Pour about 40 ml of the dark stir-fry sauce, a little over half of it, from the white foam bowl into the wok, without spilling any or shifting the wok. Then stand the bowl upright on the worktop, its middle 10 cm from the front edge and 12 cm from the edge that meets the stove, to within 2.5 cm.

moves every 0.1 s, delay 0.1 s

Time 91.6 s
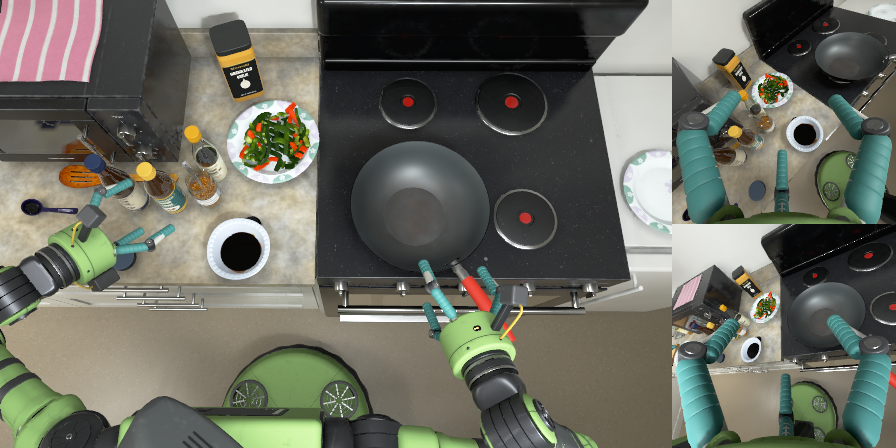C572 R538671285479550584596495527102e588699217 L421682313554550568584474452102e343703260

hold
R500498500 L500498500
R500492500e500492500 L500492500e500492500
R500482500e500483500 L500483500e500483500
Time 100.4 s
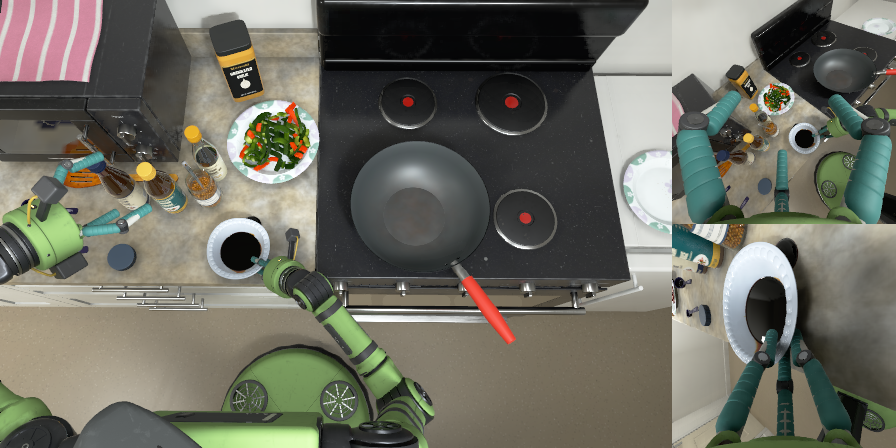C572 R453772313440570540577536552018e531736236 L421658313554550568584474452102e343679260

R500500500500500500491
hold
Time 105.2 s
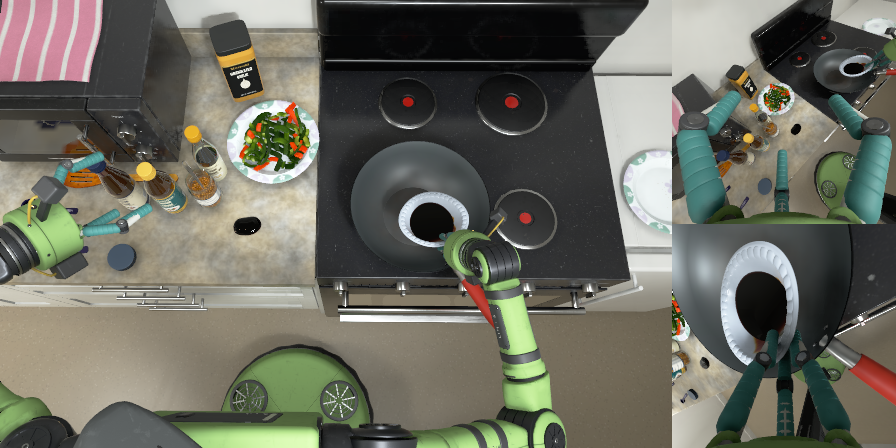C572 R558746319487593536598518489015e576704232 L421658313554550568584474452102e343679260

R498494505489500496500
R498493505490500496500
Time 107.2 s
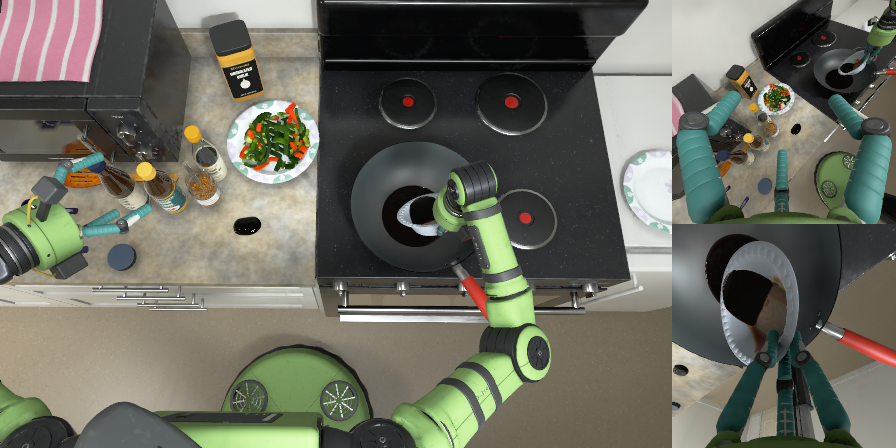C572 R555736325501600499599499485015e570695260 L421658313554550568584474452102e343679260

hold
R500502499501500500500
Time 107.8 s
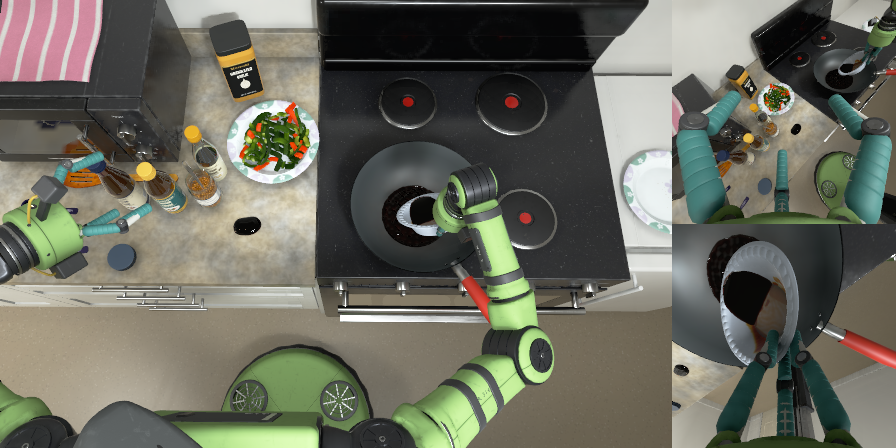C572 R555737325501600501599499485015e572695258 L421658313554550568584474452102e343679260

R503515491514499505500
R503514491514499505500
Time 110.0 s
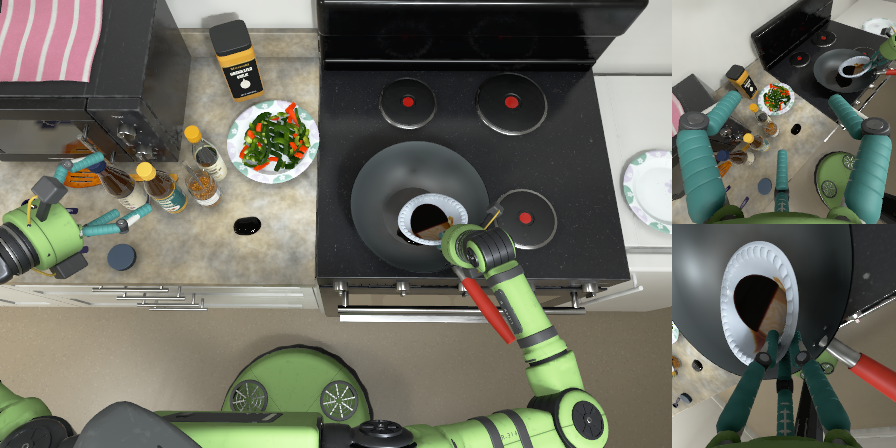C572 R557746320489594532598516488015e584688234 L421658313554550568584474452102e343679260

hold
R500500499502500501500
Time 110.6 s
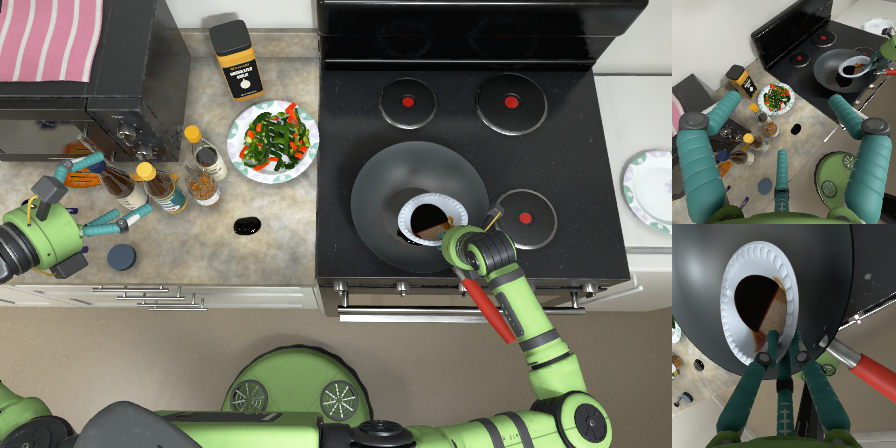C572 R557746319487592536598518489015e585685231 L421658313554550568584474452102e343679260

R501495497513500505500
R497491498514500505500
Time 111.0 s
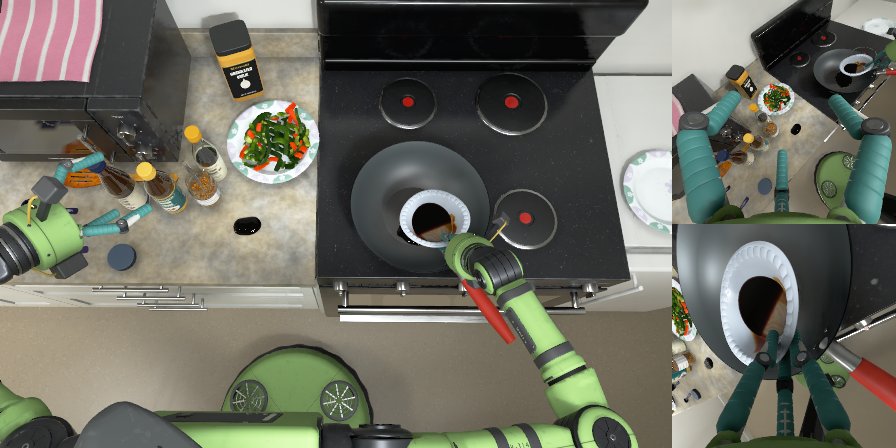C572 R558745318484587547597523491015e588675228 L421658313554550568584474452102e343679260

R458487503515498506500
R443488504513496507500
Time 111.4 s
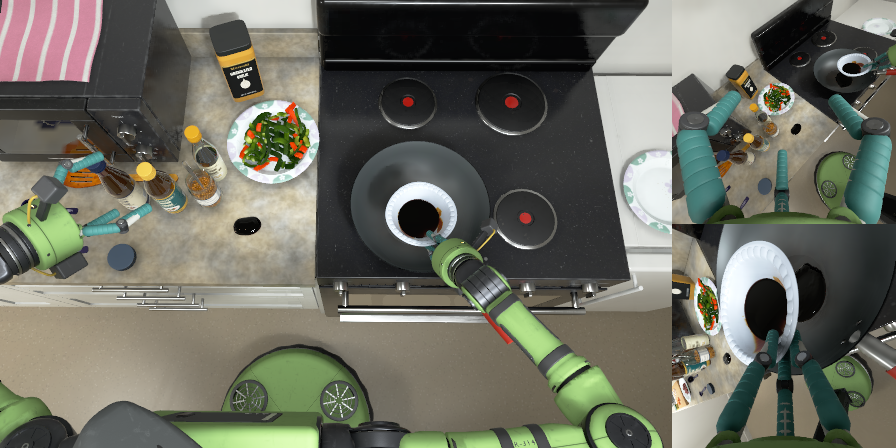C572 R547741319478577560595530497015e589667228 L421658313554550568584474452102e343679260

R427493502506487503500
R425496500503484502500
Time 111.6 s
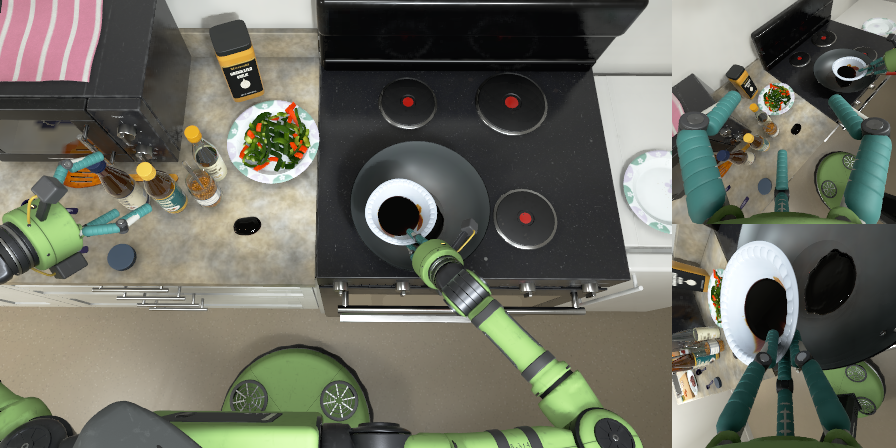C572 R536739319473573563595533502015e587678227 L421658313554550568584474452102e343679260

R424498499502482501500
R424501498500481500500e472549530
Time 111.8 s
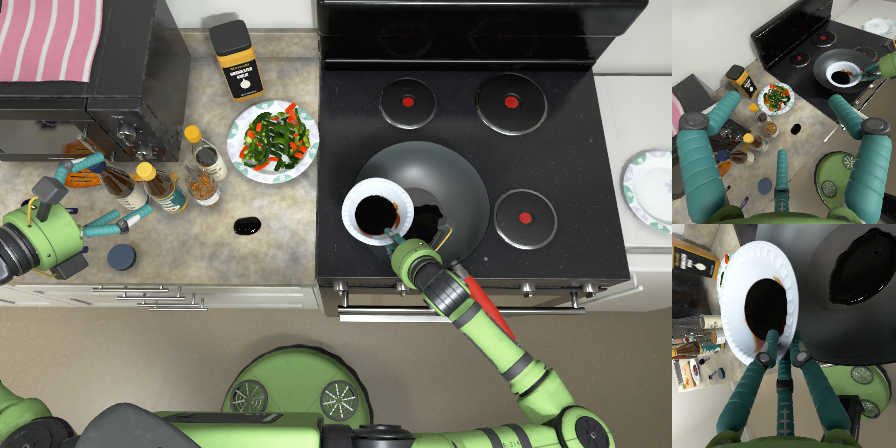C572 R521738319466571561593534513015e582695230 L421658313554550568584474452102e343679260

R426502498500481500500e468544534
R427507499500482500500e466540535
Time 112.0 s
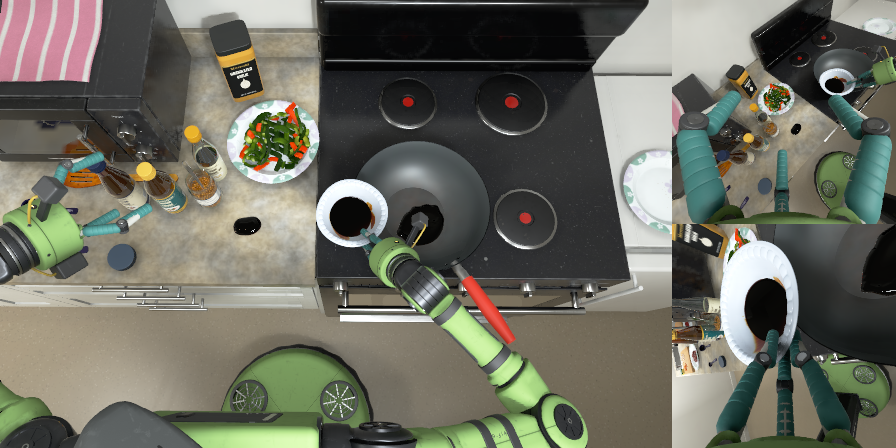C572 R512739319461571559592534520015e579699232 L421658313554550568584474452102e343679260

R430512499500482500500
R434521499500484500500
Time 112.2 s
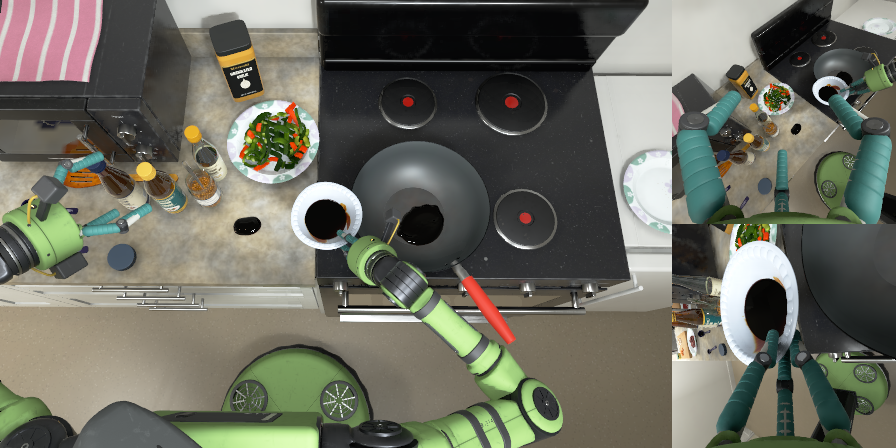C572 R500739319455571554589533530015e574706238 L421658313554550568584474452102e343679260

R440529499501485500500
R448537499500487501500
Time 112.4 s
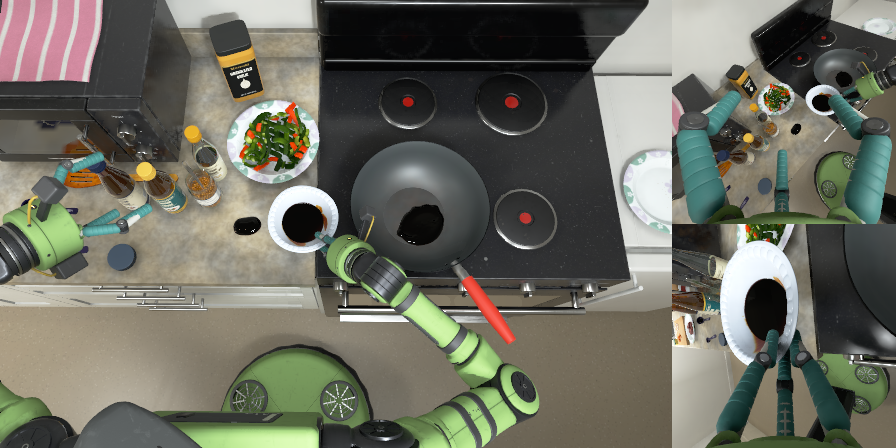C572 R489742318450571549586533538015e568711243 L421658313554550568584474452102e343679260

R456541500501489501500
R466543500500492501500
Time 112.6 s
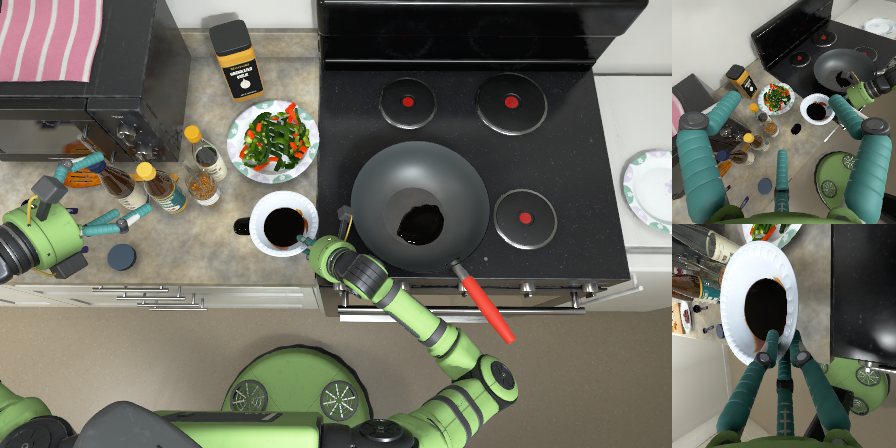C572 R479748318447571545583533545015e562716246 L421658313554550568584474452102e343679260

R474543500500494500500
R484541499500496500500
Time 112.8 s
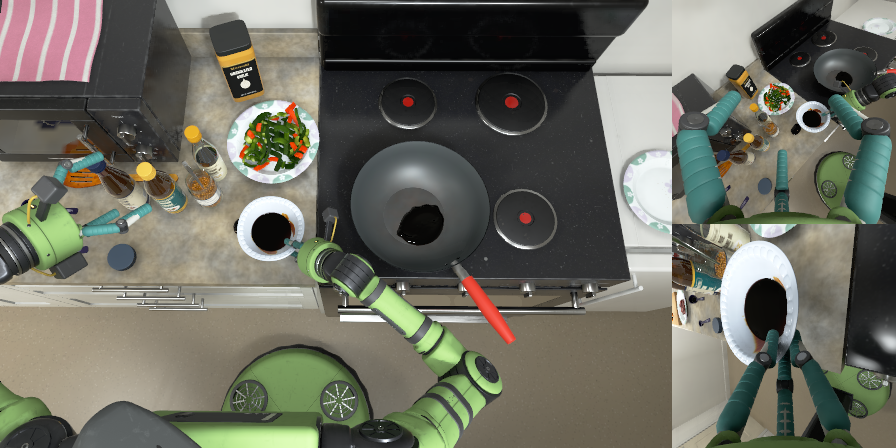C572 R473754318444571542580534550015e557720247 L421658313554550568584474452102e343679260

R491537500
R497530499
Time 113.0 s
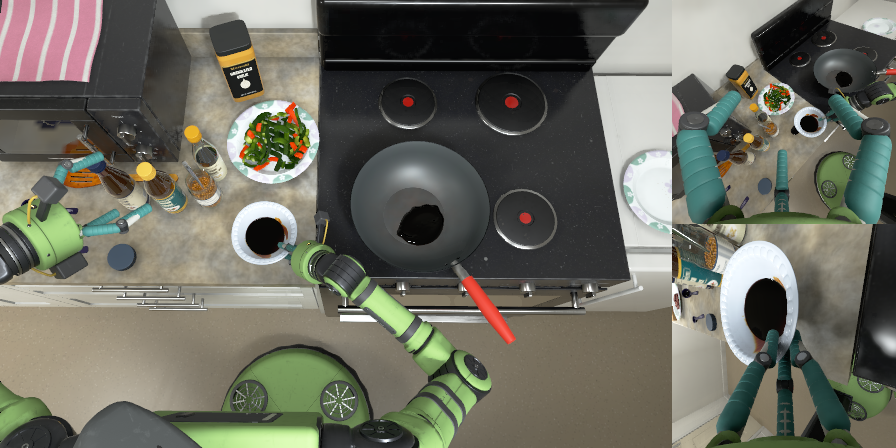C572 R469761318443571541578534552015e553722248 L421658313554550568584474452102e343679260

R499524500
R501517499
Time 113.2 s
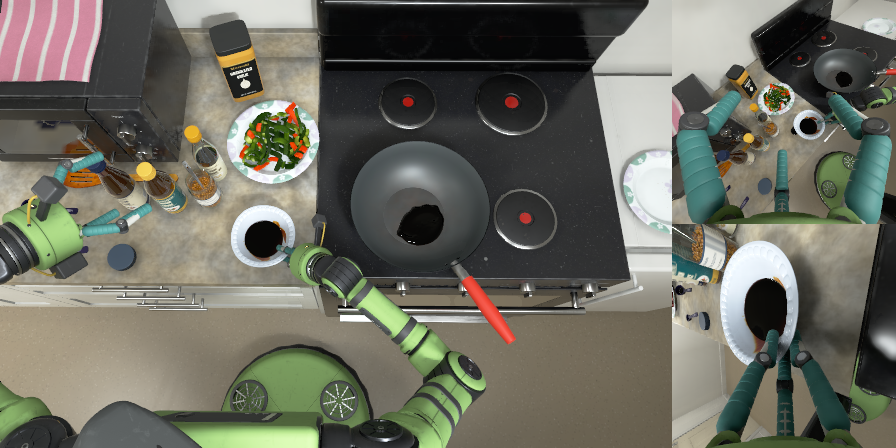C572 R468768318442571540578533553015e551724247 L421658313554550568584474452102e343679260

R500512500
R501508500
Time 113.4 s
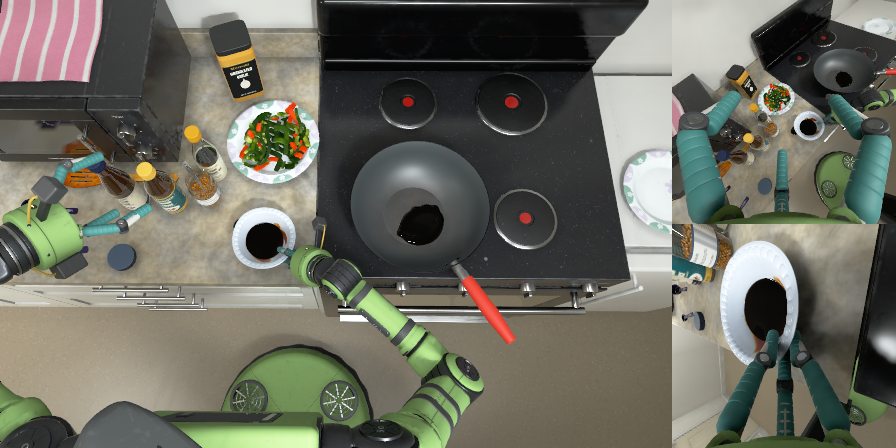C572 R468770318442571540578534553015e551724246 L421658313554550568584474452102e343679260

hold
hold
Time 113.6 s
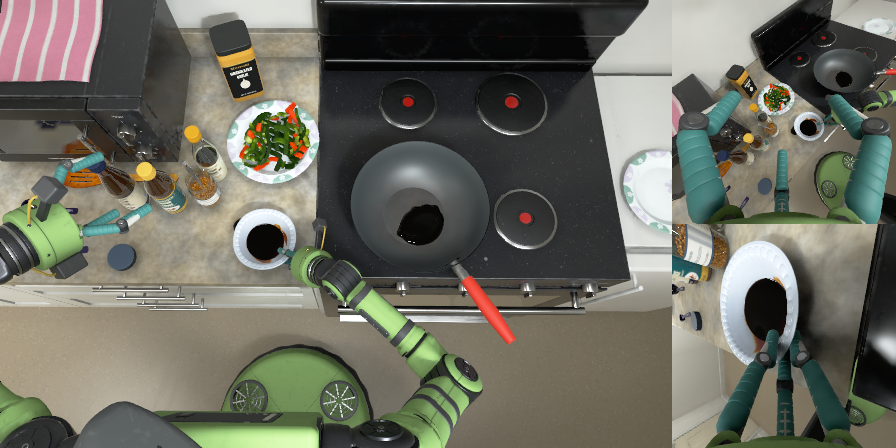C572 R468772318442571540578534553015e550725246 L421658313554550568584474452102e343679260

R500501500
hold
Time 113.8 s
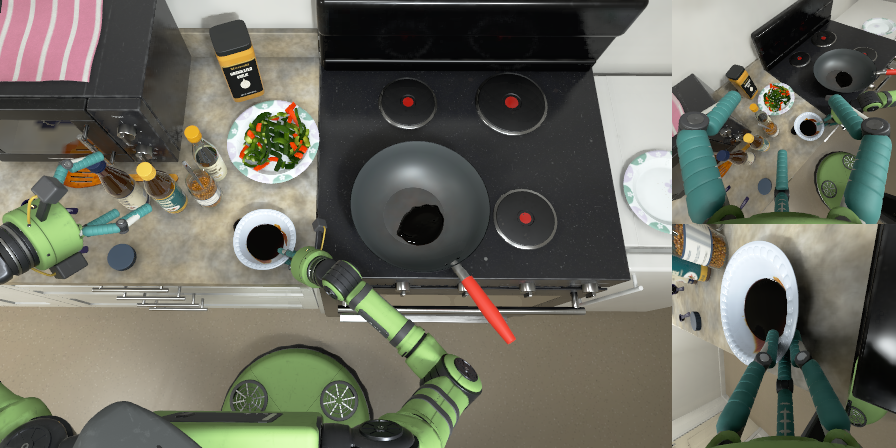C572 R468772318442571540578534553015e551725246 L421658313554550568584474452102e343679260

hold
hold
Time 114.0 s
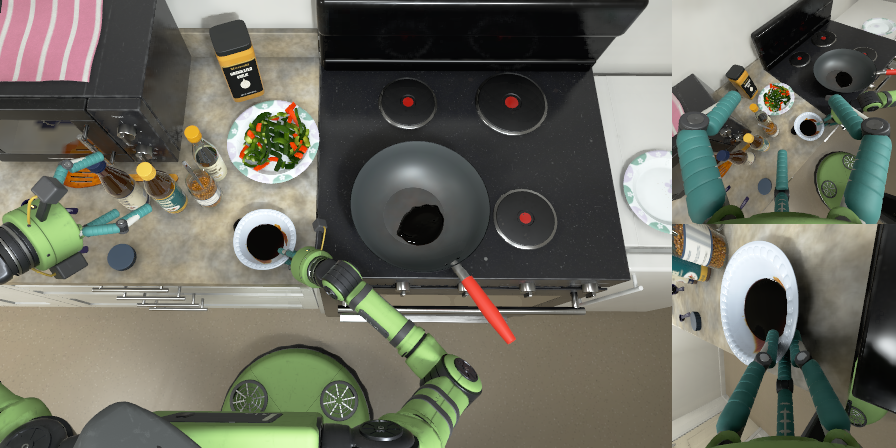C572 R468772318442571540578534553015e550725246 L421658313554550568584474452102e343679260

hold
hold
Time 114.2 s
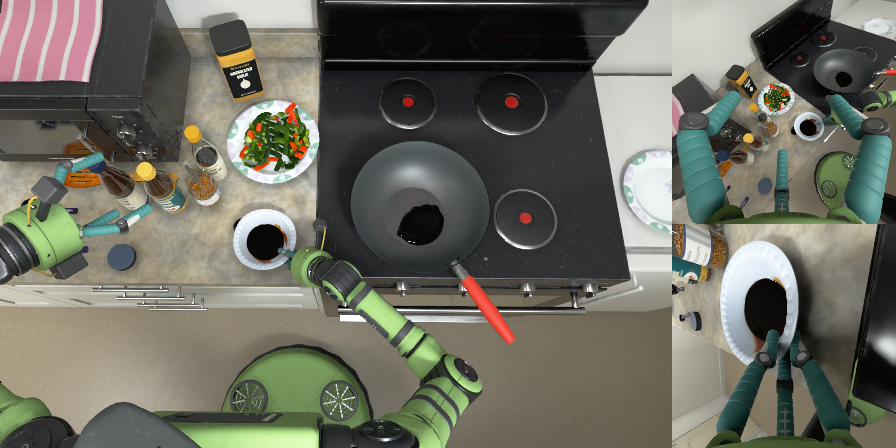C572 R468772318442571540578534553015e550725246 L421658313554550568584474452102e343679260

hold
R500501500500500499514
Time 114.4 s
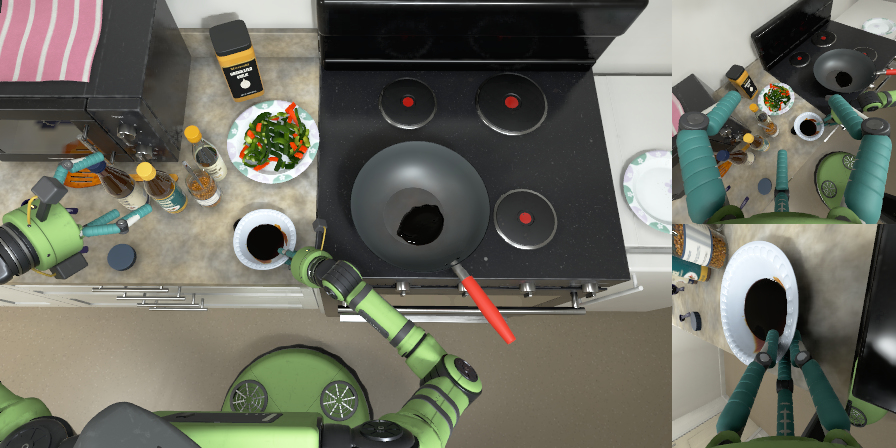C572 R468772318442571540578534553015e550725246 L421658313554550568584474452102e343679260

R500501500500500499505
hold
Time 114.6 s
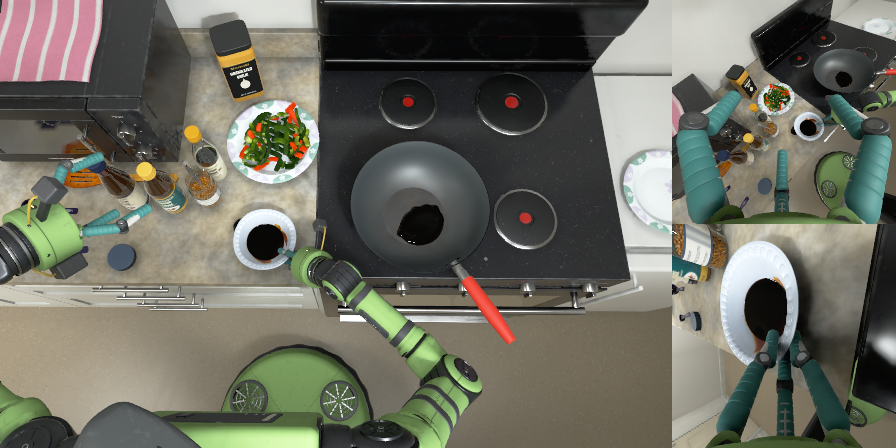C572 R468772318442571540578534553015e550725246 L421658313554550568584474452102e343679260

hold
R500499501500500500524
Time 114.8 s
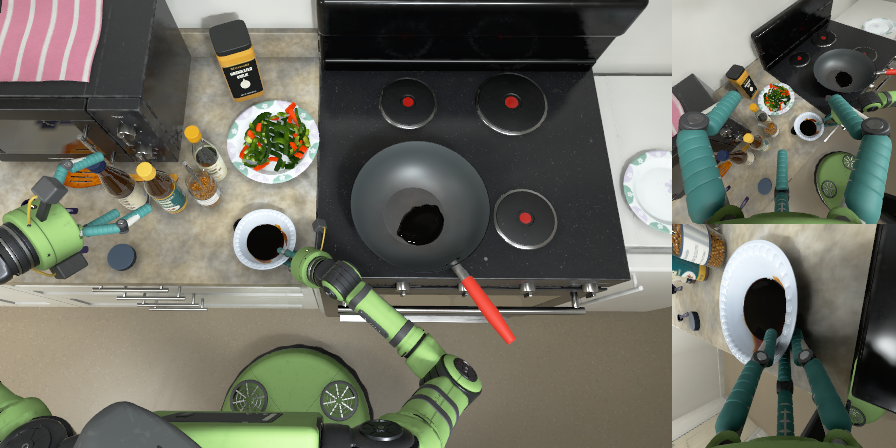C572 R468773318443571540578533553020e550725246 L421658313554550568584474452102e343679260

hold
hold
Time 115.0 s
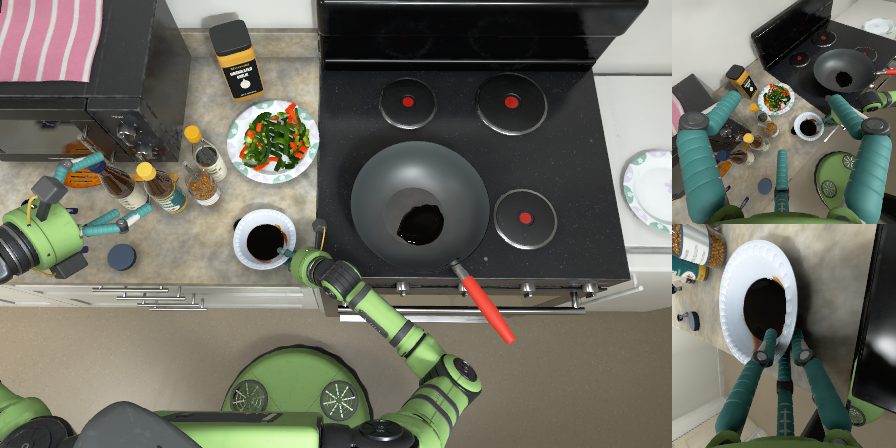C572 R468773318443571540578533553020e550725246 L421658313554550568584474452102e343679260

R500500500
hold
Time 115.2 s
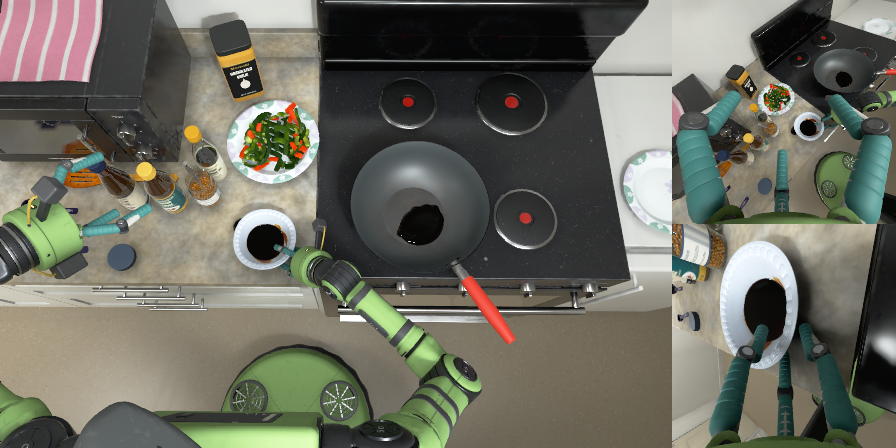C572 R468772318443571540578533553044e550725246 L421658313554550568584474452102e343679260

R503498498
R506495496500500500509
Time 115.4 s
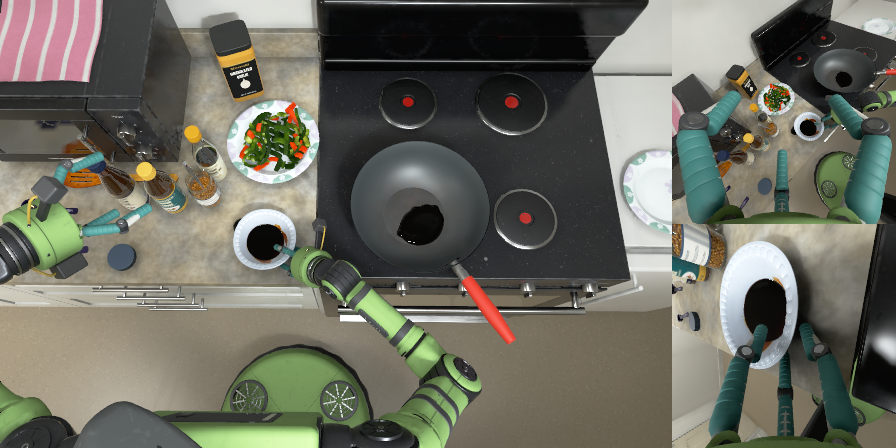C572 R468772318443571540578533553044e550725246 L421658313554550568584474452102e343679260

R512489492
R516483489500500500522
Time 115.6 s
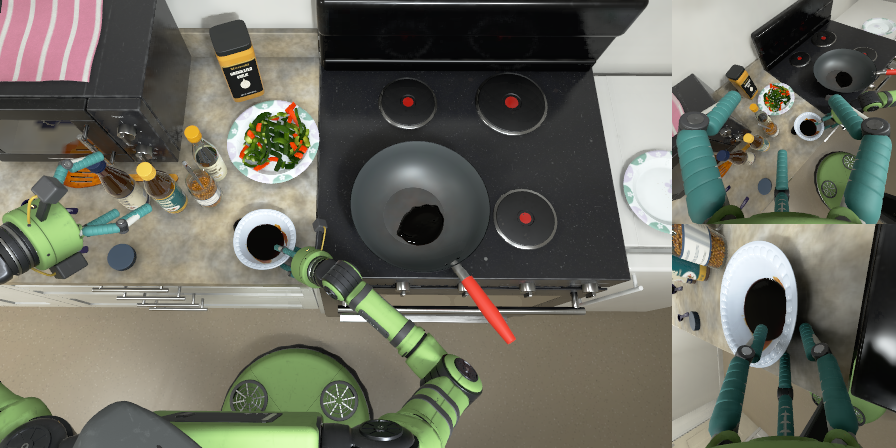C572 R469772318443571540578533553044e551724246 L421658313554550568584474452102e343679260

R522476488
R525469490500500500539e530479494
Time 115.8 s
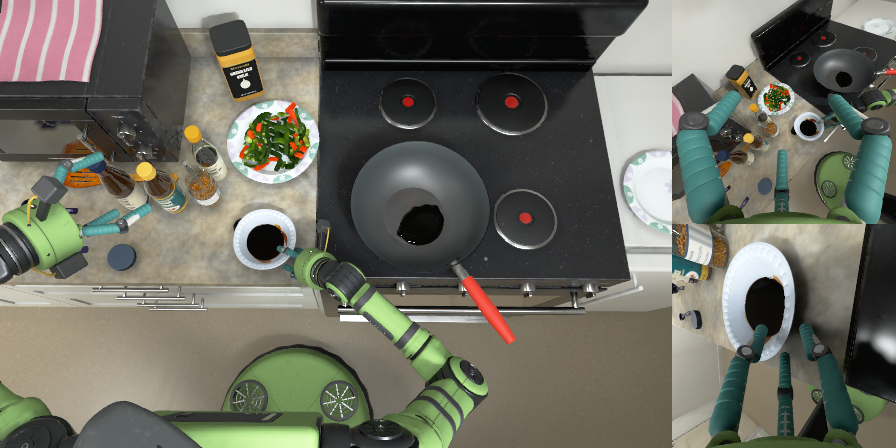C572 R471770316443571540578533553044e554723244 L421658313554550568584474452102e343679260

R527462495
R527459498500500501530
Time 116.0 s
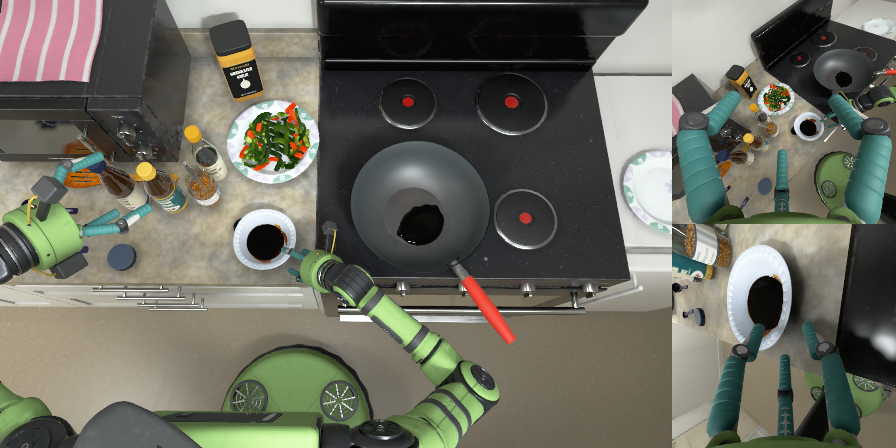C572 R476764314443571541579533552072e561718243 L421658313554550568584474452102e343679260

R522464500
R517473501
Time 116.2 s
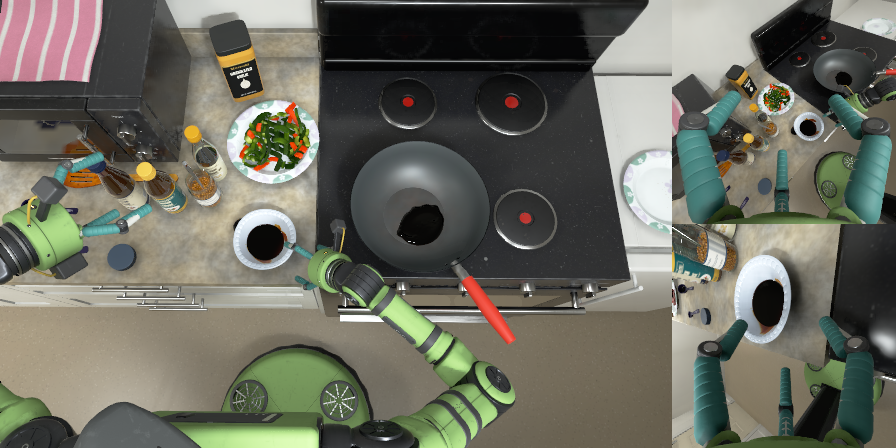C572 R480758314443571541578533553091e563716243 L421658313554550568584474452102e343679260

R509485500
R504493501
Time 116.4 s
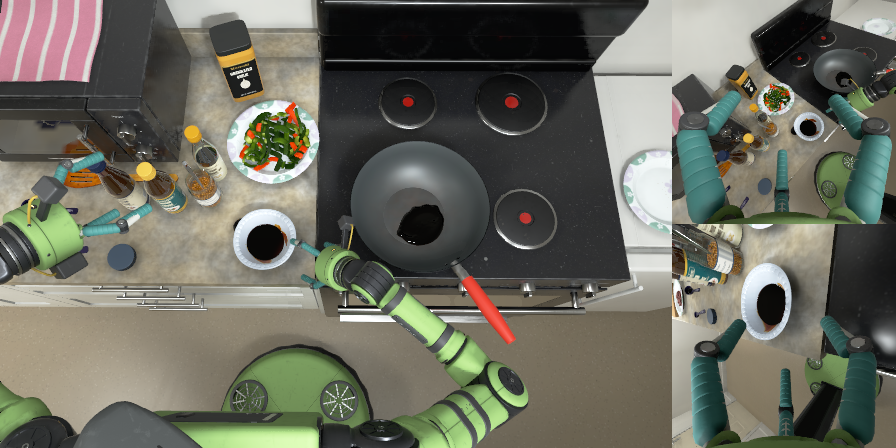C572 R483752314442571541578533552090e567712243 L421658313554550568584474452102e343679260

hold
hold
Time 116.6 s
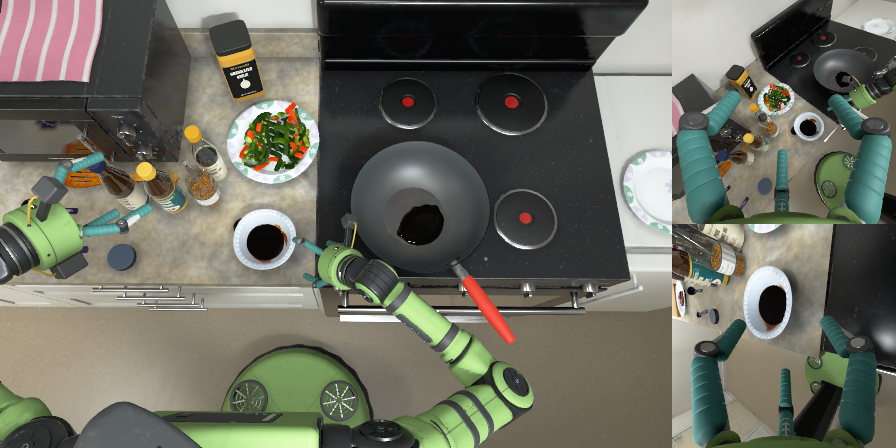C572 R484751314442571541578534552090e568711243 L421658313554550568584474452102e343679260

hold
R500500500
